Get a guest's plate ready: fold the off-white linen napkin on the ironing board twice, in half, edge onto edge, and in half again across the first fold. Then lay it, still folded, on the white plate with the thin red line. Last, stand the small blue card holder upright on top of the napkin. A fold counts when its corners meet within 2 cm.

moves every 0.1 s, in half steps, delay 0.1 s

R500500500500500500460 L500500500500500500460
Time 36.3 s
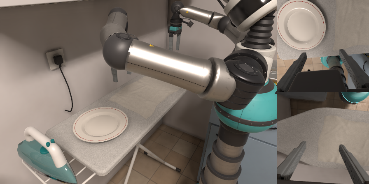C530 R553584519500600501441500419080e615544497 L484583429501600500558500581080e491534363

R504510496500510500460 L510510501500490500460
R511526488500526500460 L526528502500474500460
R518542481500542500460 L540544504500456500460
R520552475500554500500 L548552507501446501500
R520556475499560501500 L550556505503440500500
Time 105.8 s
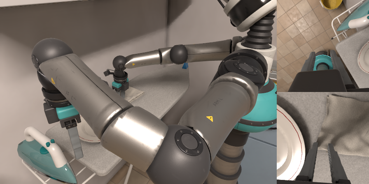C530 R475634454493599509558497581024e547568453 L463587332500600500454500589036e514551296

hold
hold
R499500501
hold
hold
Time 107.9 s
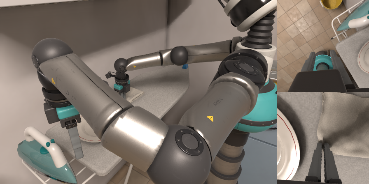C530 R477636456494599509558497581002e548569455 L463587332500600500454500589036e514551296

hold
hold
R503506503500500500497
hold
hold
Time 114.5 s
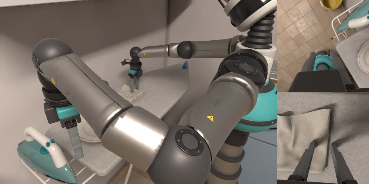C530 R492637497492600503560502580038e560568473 L463587332500600500454500589036e514551296

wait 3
R501508501
R504506504
R506506505
R507508510
R509508511
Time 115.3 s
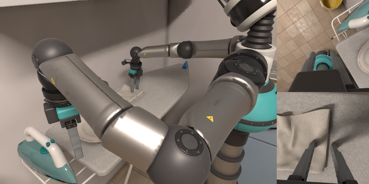C530 R493637498492600502560503580039e560568474 L463587332500600500454500589036e514551296

hold
R507508507
hold
hold
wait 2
R503506503503500497493
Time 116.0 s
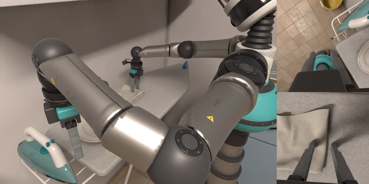C530 R493637499492600502560503580039e561568474 L463587332500600500454500589036e514551296

R500508497
R497508494
R498508496501502499493
R497508494
R498508496501500499493
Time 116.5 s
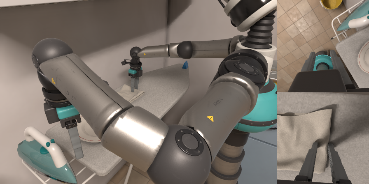C530 R492636497492600503561502580025e560568473 L463587332500600500454500589036e514551296

R497508494
R498508496500500497493
R498508496
R501508499501500499496
hold
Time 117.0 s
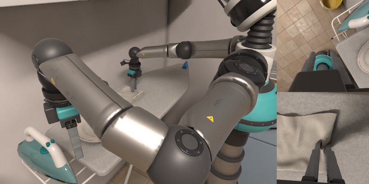C530 R491636496493600503560502580008e559568472 L463587332500600500454500589036e514551296

R503510503500500500497
hold
hold
hold
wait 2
R497486494
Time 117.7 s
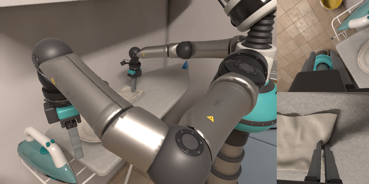C530 R491636496493600503560502580006e559568472 L463587332500600500454500589036e514551296

R491458486
R482430478500500500490
R478414471
R472410463494500503500
R470410456488500507500
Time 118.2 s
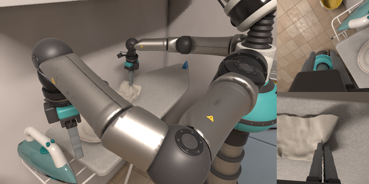C530 R486618489492600502560504580003e557559472 L463587332500600500454500589036e514551296

R470412453482500513500
R470414447478500518500
R467420442475500518500
R464428433474502519500
R461442419474500519500
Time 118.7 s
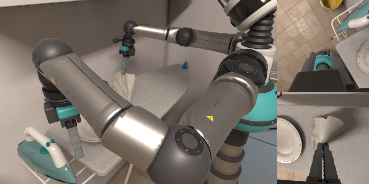C530 R477596474477596482558528576003e557551472 L463587332500600500454500589036e514551296

R463452411474500519500
R469462405475500518500
R473470403476500516500
R474474402478500515500
R474476399479500516500
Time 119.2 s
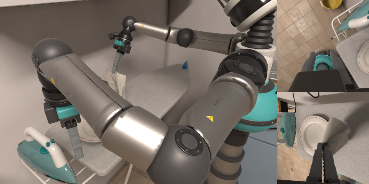C530 R469586449462585462551553568003e557554472 L463587332500600500454500589036e514551296

R470480398479500516500
R467486401478500515500
R459490404476500516500
R449494408478500518500
R442498413479500516500
